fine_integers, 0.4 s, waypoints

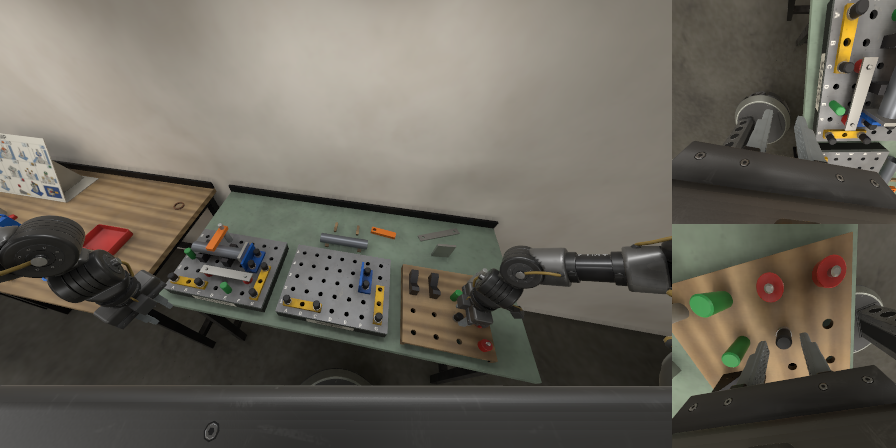R 349 -399 77, 0 0 -100, -98 19 0, 44. L 309 449 227, 0 0 -100, 91 -42 0, 32. Base. Head 0 51. Camera 126 0 811, 63 0 -78, 0 -100 0
34937,-39874,7728,19970,-24242,38,4400,30929,44920,22710,26445,16911,18,3189,0,0,0,14,8917

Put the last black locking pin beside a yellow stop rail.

34981,-39964,5627,19996,-24210,-20,4400,30952,44935,22696,26589,16805,69,3189,23,-1,11,44,8904
